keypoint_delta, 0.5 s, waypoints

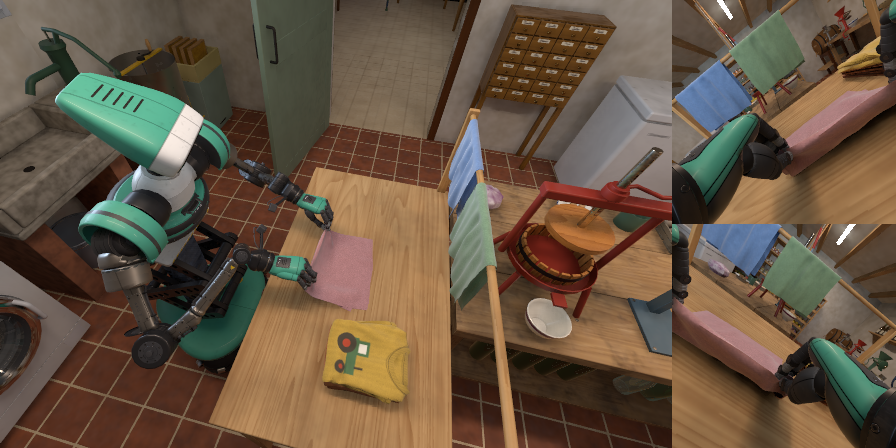R -47 852 498, 46 89 0, 88 -46 -11, 0, tips 10 46 122, 22 50 125, 3 58 126, -11 46 120, -28 49 109. L 1 852 703, 41 89 -20, -84 45 29, 0, tips 18 -46 122, 18 -59 127, 4 -47 123, -12 -47 119, -28 -49 109. Base. Camera 1732, 4 76 64, 100 -5 0

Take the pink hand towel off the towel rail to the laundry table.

R460533509505498499504498499t509522489i498485493m502489495r500501500l500500500 L460533509504499499504499499t501477488i502523491m501504498r500500500l500499500 B500500500
